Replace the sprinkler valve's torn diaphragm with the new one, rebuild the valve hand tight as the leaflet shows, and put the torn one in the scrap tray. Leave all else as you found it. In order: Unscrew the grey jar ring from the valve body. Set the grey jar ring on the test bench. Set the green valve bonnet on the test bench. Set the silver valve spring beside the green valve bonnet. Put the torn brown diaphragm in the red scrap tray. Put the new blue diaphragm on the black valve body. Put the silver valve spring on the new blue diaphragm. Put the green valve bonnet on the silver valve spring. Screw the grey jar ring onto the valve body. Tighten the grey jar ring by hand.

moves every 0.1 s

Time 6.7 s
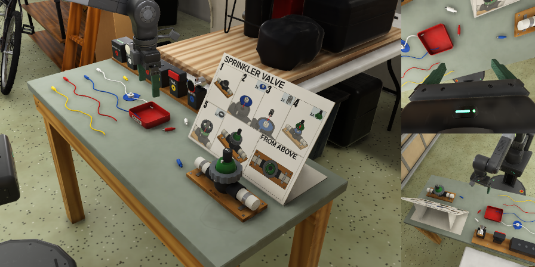C534 R460646532500600500543500410110e381543511

R499499500
R501500498500502500500
R504500494500506500500
R507500491500509500500
R509500490500511500500
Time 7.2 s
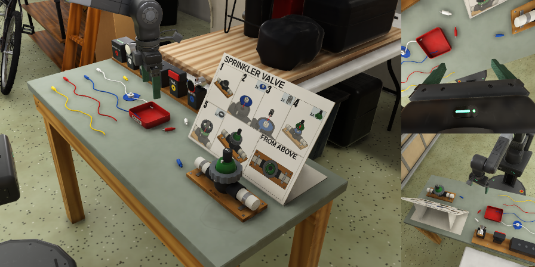C534 R463646529500600500534500406110e383543510

R510501489500512500500
R510501488500513500500
R510501486500514499500
R511501485500514499500
R513501485500515500500
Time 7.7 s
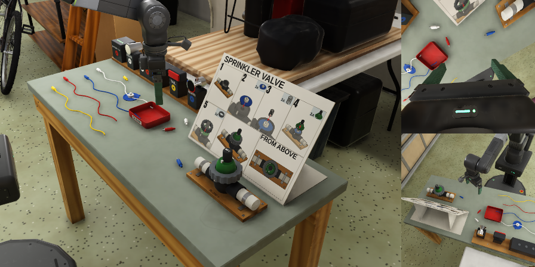C534 R469647522500600500510500400110e387545508

R514501485500516500500
R513501484500517500500
R513500483500518500500
R513501483500518500500
R514501483500518499500
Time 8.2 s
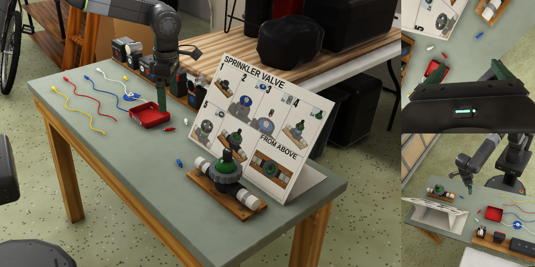C534 R476648514500600500477500403110e393548505

R514501482500518499500
R514501481500519500500
R514501482500519500500
R515501483500519500500
R515502483500519500500
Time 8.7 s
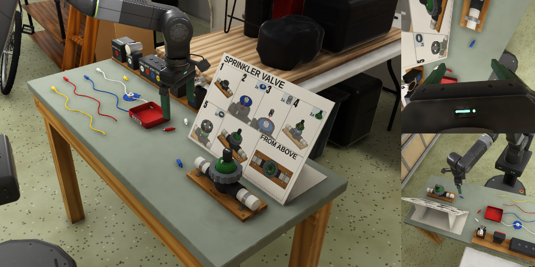C534 R485649504500600500445500417110e399552502

R515502483500519500500
R515501483500519500500
R514501483500519499500
R514501483500518499500
R514501484500518500500
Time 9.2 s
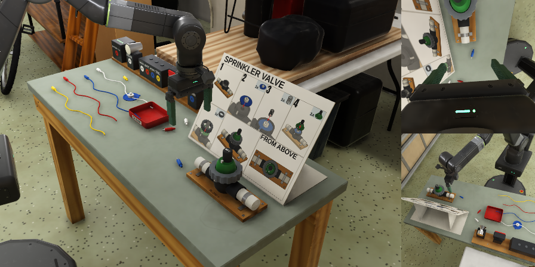C534 R493649495500600501420501440110e406557498

R514501485500517500500
R513501485499517500500
R512500485499516500500
R512501486500515500500
R511501487500515499500
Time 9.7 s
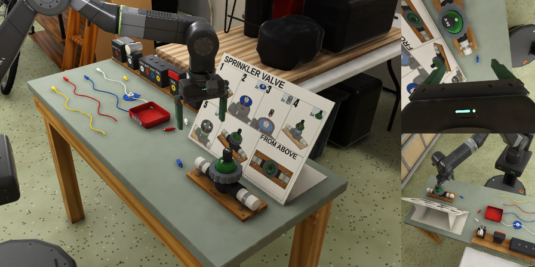C534 R500651487499600500405500467110e412563495

R511501488500514499500
R510500489500513500500
R509501489500512500500
R508500490500511500500
R507500491500510500500
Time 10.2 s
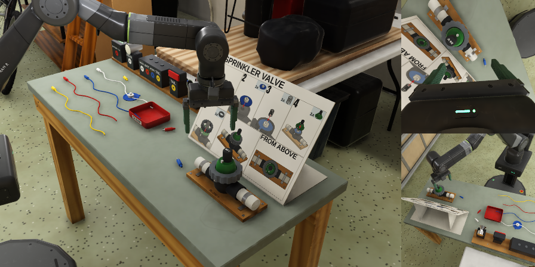C534 R506651481500600501401500490110e417568492

R504500494500507500500
R501499498
hold
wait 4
R498498501
hold
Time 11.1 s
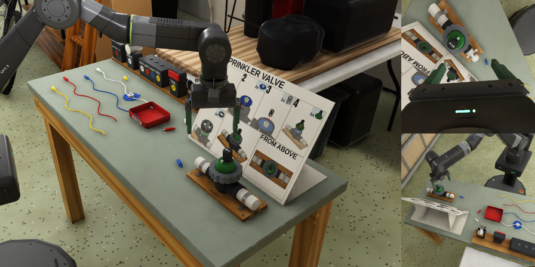C534 R507651480500600501400500494110e418569491

hold
hold
R500500499500504499500
R501501498500508499500
R502501497500511500500
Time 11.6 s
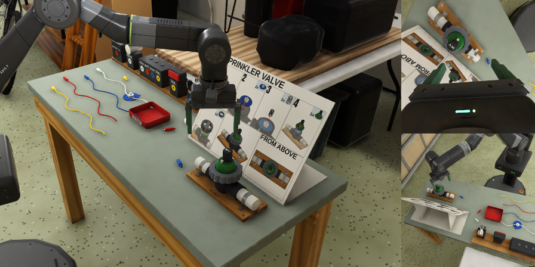C534 R507652479500600501400500502110e418569491

R502500497500513500500
R502501496500515500500
R503502496500516500500
R504502495500517500500
R504501495500518500500
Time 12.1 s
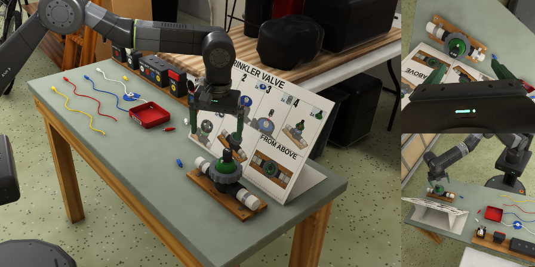C534 R510653477500600501405500531110e420572490

R503501494500519500500
R503502495499519500500
R503502495499519500500
R504502495500520500500
R505502494500520499500
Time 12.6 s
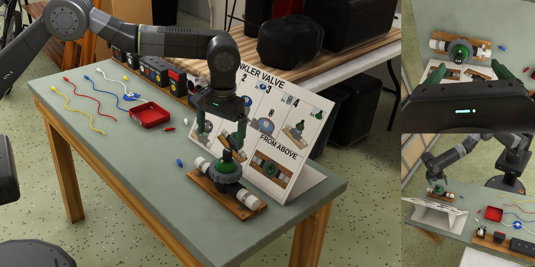C534 R512654474500600500422500563110e423575488

R504503494500519500500
R504502495500519500500
R504502495500519500500
R503502496500517500500
R503502496500516500500
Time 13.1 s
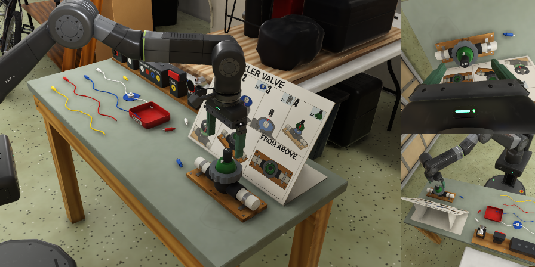C534 R515656471499600500447499585110e425579487

R503501497500515499500
R503501497500514499500
R502501497500512500500
R501501497500510500500
hold
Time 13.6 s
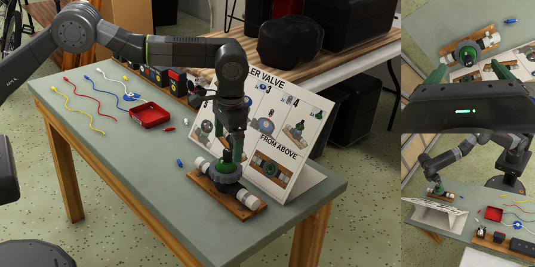C534 R517657469500600501468499595110e427582486

R499499500
hold
hold
R499503500
R499507501
R498512501
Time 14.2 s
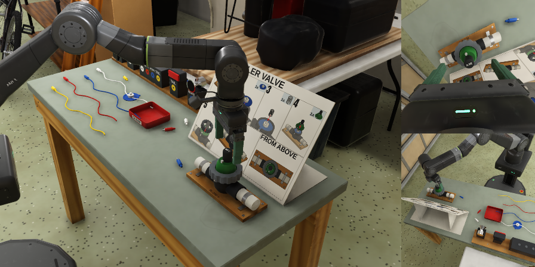C534 R517659469500600501468499595110e427583486

R498514501
R497517501
R497519501
R498519501
R499518501500500500497
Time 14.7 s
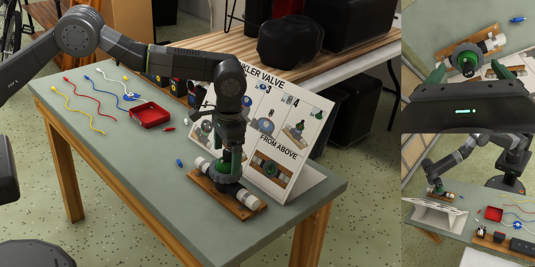C534 R516668469500600501468500595110e428585486

R499517501
R498515501
R498513501500500500507
R498510500
R498506500
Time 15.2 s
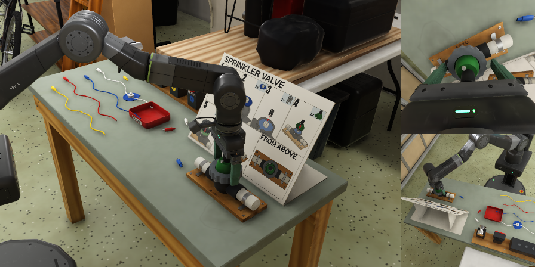C534 R516676470500600501468499595107e430588486

hold
hold
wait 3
R499498499500500500490
R499498499500500500460
R499499499500500500460
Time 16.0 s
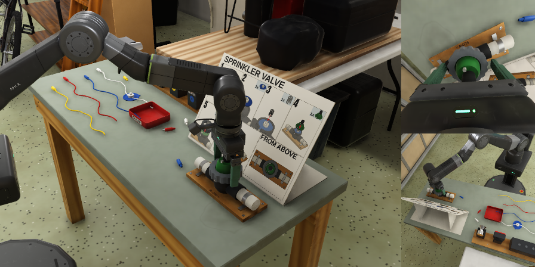C534 R516677469500600501468499595107e430588486

R499499500499500500460
hold
R499499500500500499460
R499499500500500499490
R499499500500500500490
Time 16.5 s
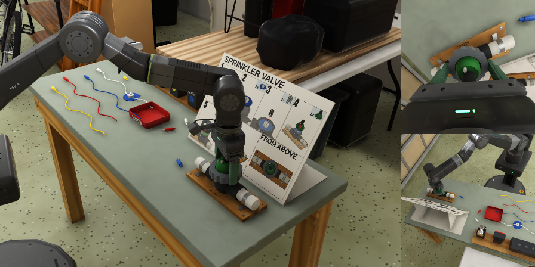C534 R516677469500600500468500595089e430588486

R499499500500500500490
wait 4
R499499500500495500500
R499499500500491500500
R499499500500488500500
R499499500500486500500
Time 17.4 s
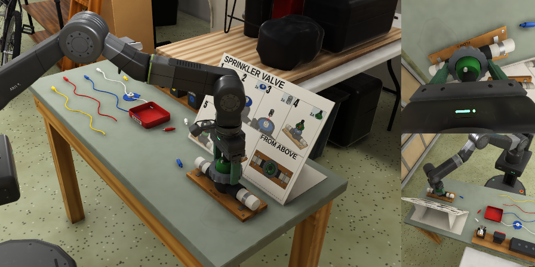C534 R516677469500600500458500591089e430588486

R499499500500484499500
R499499500500483499500
R499499500500482500500
R499499500500481500500
R498499500500481500500
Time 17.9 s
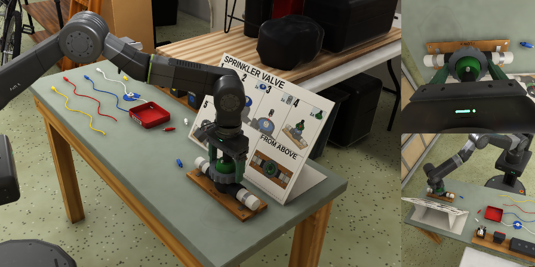C534 R516677469500600501434500575089e430588486

R498499500500481500500
R498499500500481500500
R499499500500481500500
R499499500500481500500
R499499500500482500500
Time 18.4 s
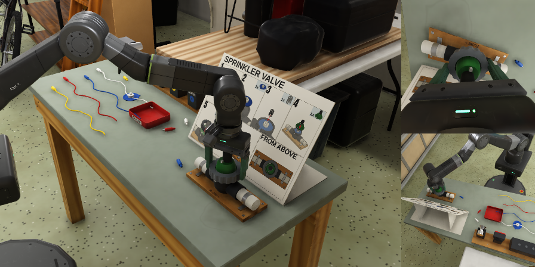C534 R516677469500600501411500545089e430588486

R499499500500484499500
R499499500500486499500
R499499500500487500500
R499499500500489500500
hold
